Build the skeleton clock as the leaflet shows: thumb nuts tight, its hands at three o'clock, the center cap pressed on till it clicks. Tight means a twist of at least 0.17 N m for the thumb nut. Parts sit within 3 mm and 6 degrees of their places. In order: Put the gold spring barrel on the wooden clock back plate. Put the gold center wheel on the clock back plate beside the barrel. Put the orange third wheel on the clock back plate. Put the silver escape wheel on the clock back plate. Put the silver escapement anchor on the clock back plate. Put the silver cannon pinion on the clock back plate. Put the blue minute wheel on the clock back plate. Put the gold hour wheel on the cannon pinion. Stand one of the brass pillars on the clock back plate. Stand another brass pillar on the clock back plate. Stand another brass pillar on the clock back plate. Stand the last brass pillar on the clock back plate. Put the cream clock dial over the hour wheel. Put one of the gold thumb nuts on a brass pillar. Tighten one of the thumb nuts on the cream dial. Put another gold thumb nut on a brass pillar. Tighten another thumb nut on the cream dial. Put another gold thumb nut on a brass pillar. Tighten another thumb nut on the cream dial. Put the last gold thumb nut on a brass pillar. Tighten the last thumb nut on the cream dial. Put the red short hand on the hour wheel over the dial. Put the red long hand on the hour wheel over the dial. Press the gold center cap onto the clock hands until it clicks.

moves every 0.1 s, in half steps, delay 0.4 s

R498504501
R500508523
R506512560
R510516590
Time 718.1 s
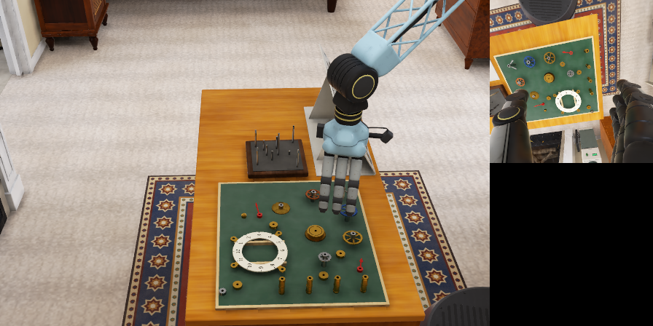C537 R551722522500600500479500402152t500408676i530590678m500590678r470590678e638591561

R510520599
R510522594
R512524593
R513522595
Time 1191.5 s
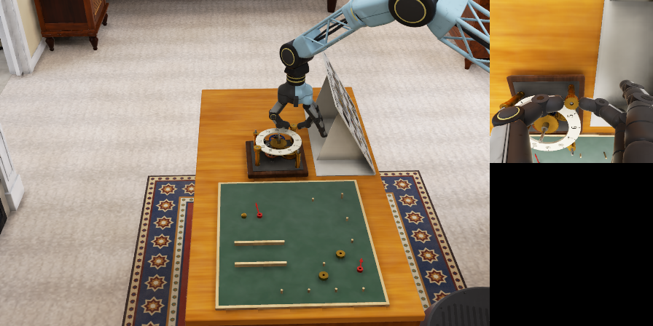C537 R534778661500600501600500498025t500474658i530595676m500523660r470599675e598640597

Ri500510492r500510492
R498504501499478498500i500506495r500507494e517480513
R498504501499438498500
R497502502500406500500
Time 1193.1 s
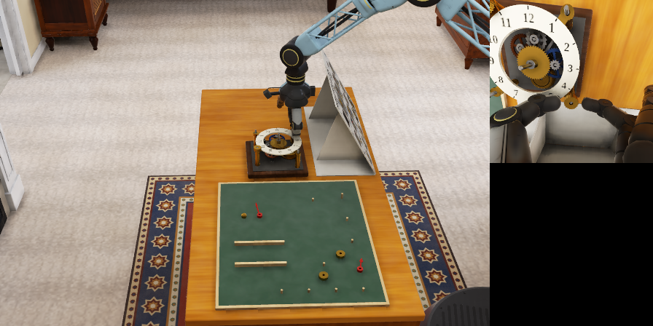C537 R535777661500600500473500596034t500470658i530625657m500527660r470625657e611636619

R498504501497456499500
hold
hold
R498502501500502500500t500504500m500497500
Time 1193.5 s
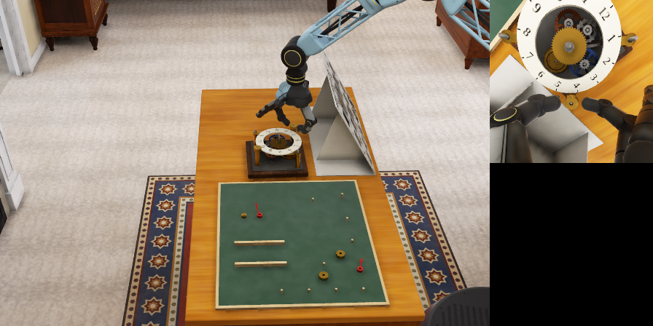C537 R535777661500600500417500556034t500470658i530625657m500527660r470625657e615637626

Rt500505500m500495500
hold
Rt500503500m500495500
Rt500503500m500495500
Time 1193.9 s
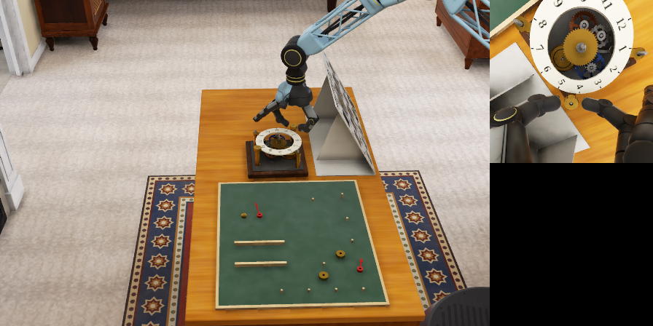C537 R535777661500600499414500551032t500471658i530625657m500527660r470625657e616638627

Rm500495500
Rt500503500m500501500
Rt500501498i500498502m500495497r500498502
Rt500505497i500493506m500489495r500493506
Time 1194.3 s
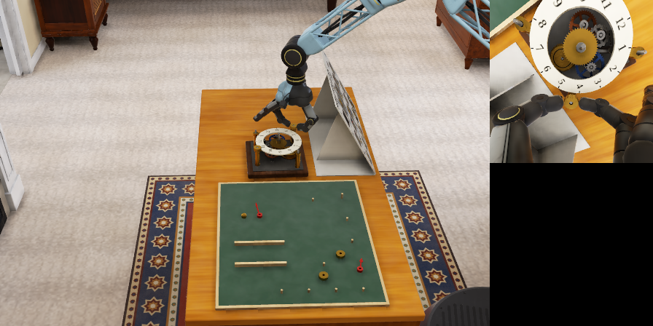C537 R535777661500600499414500551021t500476658i530625657m500521660r470625657e616638627

Rt500507495i500493506m500484492r500493506
R498504501500522500500t500507496i500492506r500492506
R500504500500562500500t500509496i500492506m500485493r500492506
R499504498502594499500t500508497i500492506r500492506
R499504498502606499500i500492505r500492505
R497504499500608500500i500492505r500492505
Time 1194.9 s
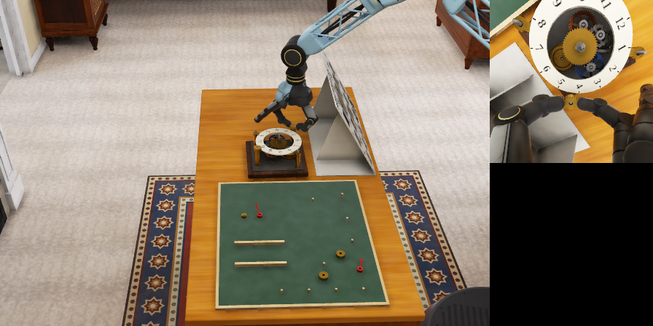C537 R535777661500600499415500552018t500477657i530619662m500519659r470619662e615638627

R497504499500608500500i500492505r500492505e485482460
R497504499502608499500i500492505r500492505e484484458
R497506499502608499500
R498506501502608499500
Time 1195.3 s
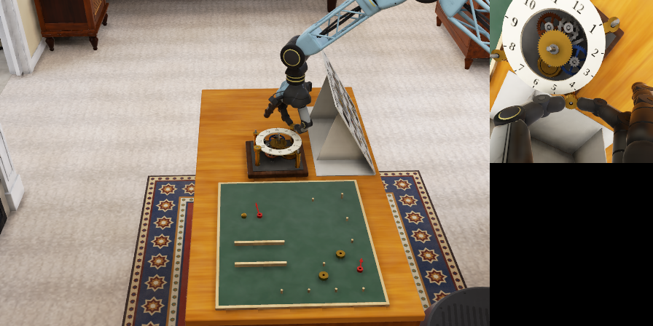C537 R535777661500600499470500595018t500478657i530607670m500519659r470607670e611636619

R497506499502608499500
R497506499502606499500
R497506499502606499500
R497506499502606499500
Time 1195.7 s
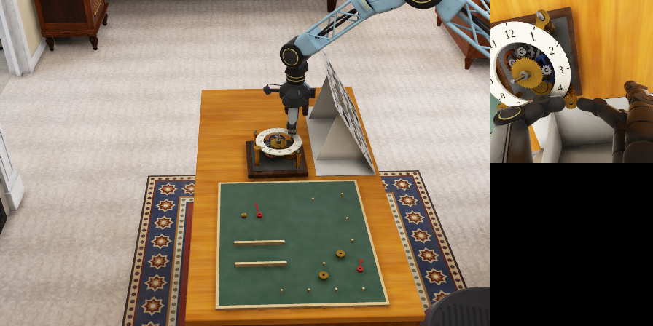C537 R535777661500600500544500590018t500478657i530600674m500519659r470600675e606637611

R498506501502608499500
R497506502500586500500
R497506502500546500500
hold
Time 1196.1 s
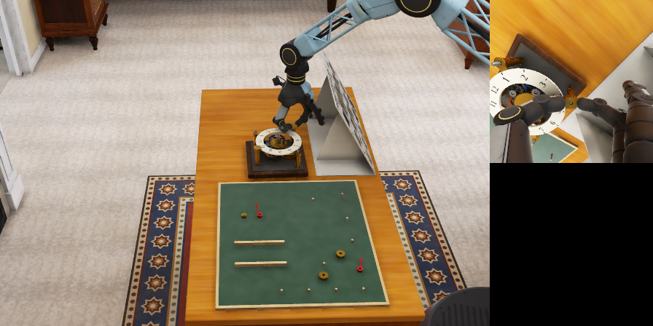C537 R535777661500600500593500536018t500478657i530600675m500519659r470600675e601638602

hold
hold
hold
hold
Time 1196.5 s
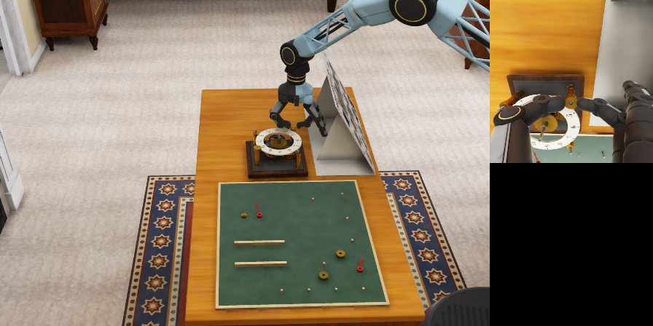C537 R534777661500600500600500497018t500478657i530600675m500519659r470600675e598639598

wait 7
Rt500506498i500499500m500487494
Rt500503499m500494498
Rt500499500i500501500m500499500
Ri500501500m500501500
Rt500499500
Rt500499500
Rt500498500m500501500
Rt500494501i500506497m500506500r500506497
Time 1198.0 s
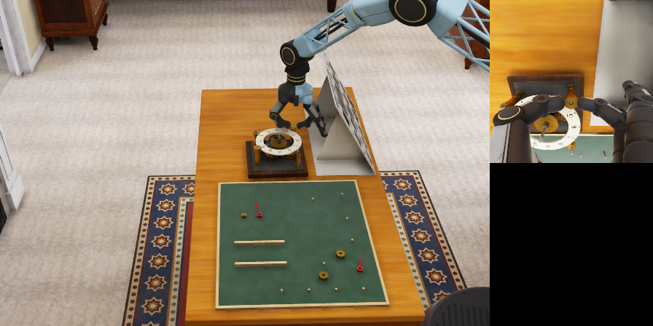C537 R534777661500600500600500498021t500476657i530600675m500521660r470600675e598639598

Rt500493501i500513492m500507500r500514491
Rt500496501i500512492m500505500r500514491
Rt500499500i500516488m500501500r500512491
Ri500513489r500512490
R497504499500498500500t500501500i500510492r500510492
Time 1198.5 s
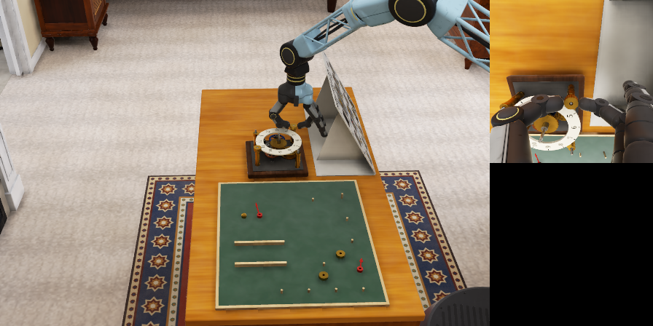C537 R534778661500600500600500498030t500472658i530606672m500526660r470606672e598640598

R497504499500468500500r500507494e518478515
R498504501500428500500i500503498e526474528
R499502503500402500500r500501499e533472539
R498504501500394500500e534476538
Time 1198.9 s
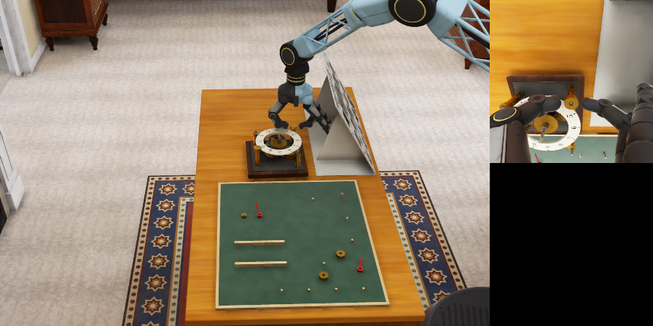C537 R534778661500600500600500498033t500471657i530620660m500527660r470619661e598640598

R497504499500392500500e535476539
R498502501500392500500i500502498e536478541
R497500502500394500500e535478542
R498504501498394501500
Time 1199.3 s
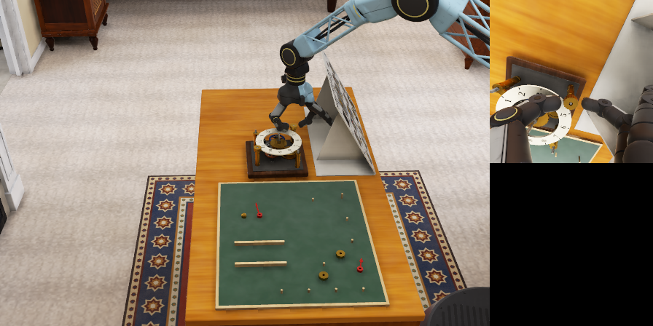C537 R535778661500600500589500546032t500471658i530623658m500527660r470624657e602637605

R497504499497392499500
R498504501499392498500
R496504500500394500500
R497504499498394501500
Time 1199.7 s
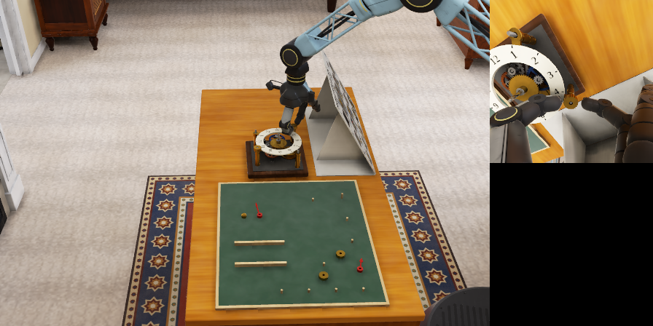C537 R535777661500600501524499597032t500471658i530623659m500527660r470625657e607636613

R498504501498394501500
R498504501500394500500
R497506499500422500500
R497504499499462498500
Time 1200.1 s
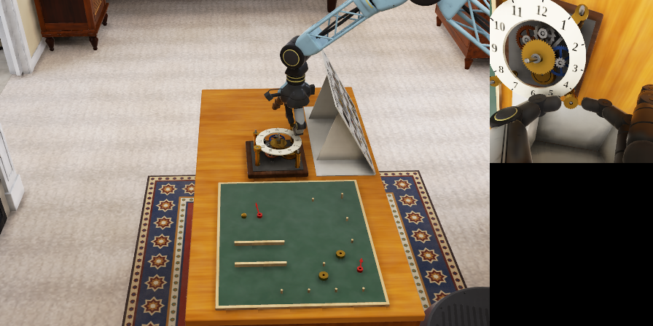C537 R535778661500600500459500591032t500471658i530623659m500527660r470625657e612637621

R498508504
R497512499
R497514499
hold
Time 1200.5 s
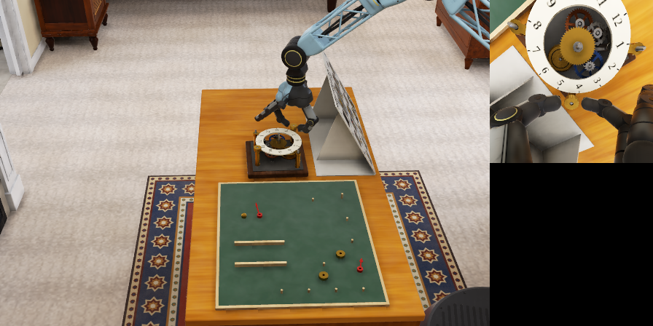C537 R535778661500600500413500550032t500471658i530623659m500527660r470625657e615638627

hold
Ri500502498m500499500
hold
Rt500503499i500501499m500495498r500497502
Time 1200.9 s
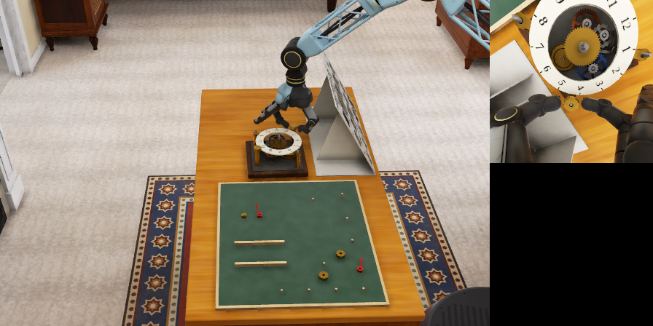C537 R535779661500600500413500549032t500471658i530623659m500527660r470625657e615639627

Rt500502500i500503497m500498500r500501500
Rt500502499i500502498m500497499r500500501
Rt500499501i500503497m500501501r500502499
Rt500502501m500497501
Rt500504501m500496501
Rt500505500m500495500
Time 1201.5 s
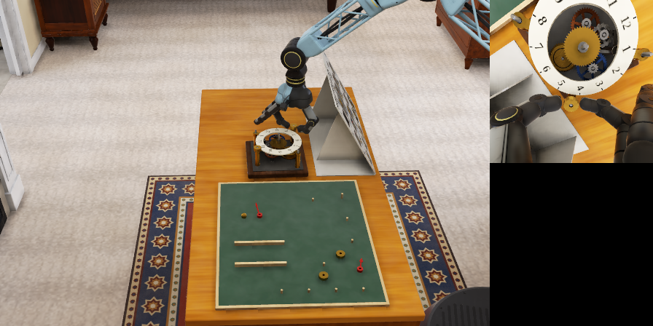C537 R535779661500600500413500549028t500473657i530622660m500524659r470624658e615639627

Rt500505500m500498500
R498504501t500501499m500496498
Rt500505496i500501499m500488494r500497503
Rt500510494i500497503m500481490r500493506
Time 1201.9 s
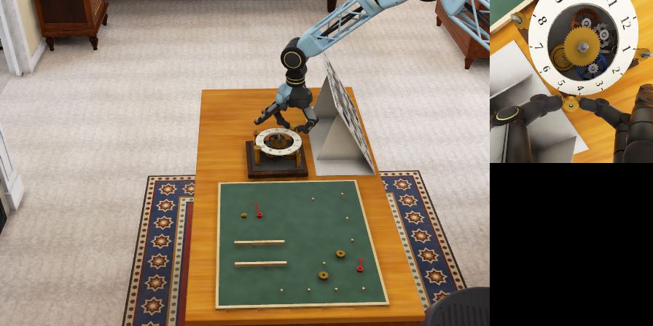C537 R535779661500600500413500549023t500475658i530621661m500521660r470625657e615639627

Rt500511494i500493505m500480489r500492507
Rt500512494i500492506m500480489r500492506
R498502501500510500500i500492506m500480489r500492506
R498502501500522500500t500512494i500492505r500492506e510482497
R497500499500532500500i500494504r500492505
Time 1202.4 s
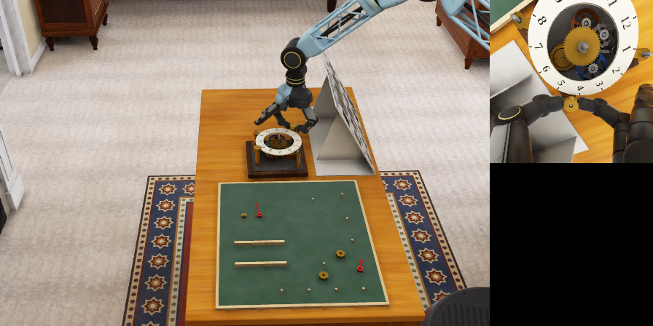C537 R535779661500600500413501549018t500477657i530617664m500519659r470619662e615639627

R498500501500534500500
R497500499500534500500i500496502
R498500501500534500500i500497502r500495503
R498500501500534500500i500497502r500493503
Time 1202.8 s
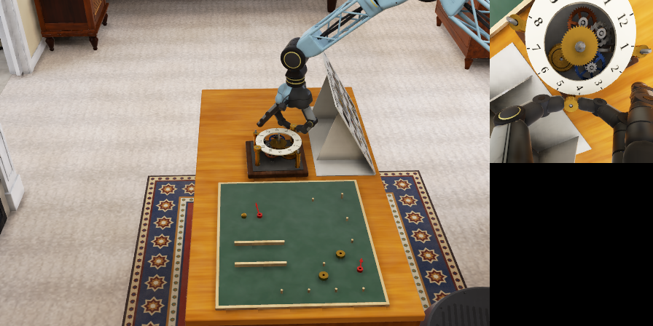C537 R535779661500600500418500557018t500477657i530607670m500519659r470611668e614639627

R498500501500534500500i500497501r500494503
R495502499500526500500i500499500r500496502
Ri500499500r500495502
R497502499i500497501
